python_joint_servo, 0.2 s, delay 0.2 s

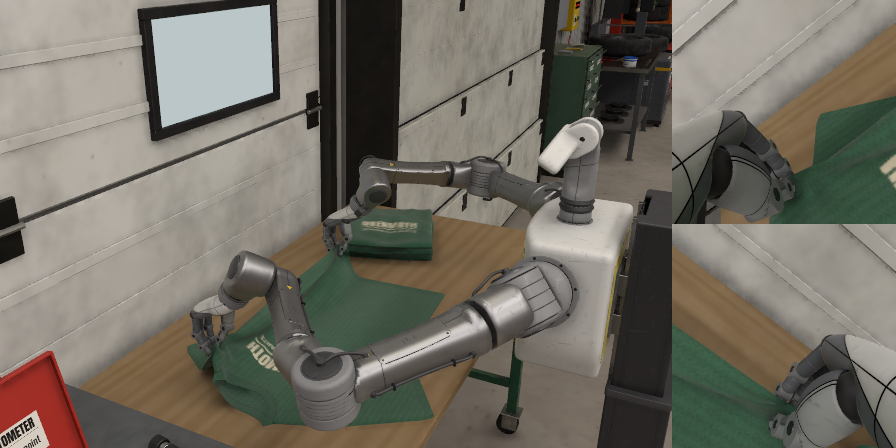R joints 66 60 -55 89 -120 69 -136, 718 -244 895, -1 0 -100, 100 0 -1, 2, tips 18 44 132, 25 62 135, 6 63 134, -11 58 131. L joints 52 64 -47 108 51 -72 53, 709 326 900, 0 0 -100, -100 0 0, 0, tips 20 -56 130, 23 -66 137, 5 -59 135, -11 -54 132. Torso joints 620. Base. Camera -131 1348 1697, 44 -82 -37, -88 -47 -1
right.servo_j([1.160, 1.048, -0.955, 1.546, -2.086, 1.200, -2.379])
right.gripper.move(0.002)
right.move_thumb(0.018, 0.044, 0.132)
right.move_index(0.025, 0.062, 0.135)
right.move_middle(0.006, 0.063, 0.134)
right.move_ring(-0.011, 0.058, 0.131)
left.servo_j([0.904, 1.122, -0.820, 1.882, 0.895, -1.261, 0.931])
left.gripper.move(0.000)
left.move_thumb(0.020, -0.056, 0.130)
left.move_index(0.023, -0.066, 0.137)
left.move_middle(0.005, -0.059, 0.135)
left.move_ring(-0.011, -0.054, 0.132)
torso.move(0.620)
base.move(0.000, 0.000, 0.000)

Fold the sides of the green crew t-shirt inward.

right.servo_j([1.177, 1.101, -0.940, 1.637, -2.057, 1.250, -2.342])
right.gripper.move(0.000)
right.move_thumb(0.018, 0.052, 0.129)
right.move_index(0.024, 0.055, 0.133)
right.move_middle(0.006, 0.060, 0.133)
left.servo_j([0.906, 1.178, -0.785, 1.973, 0.936, -1.308, 0.960])
left.move_thumb(0.022, -0.080, 0.115)
left.move_index(0.021, -0.039, 0.125)
left.move_middle(0.006, -0.049, 0.130)
left.move_ring(-0.011, -0.055, 0.132)
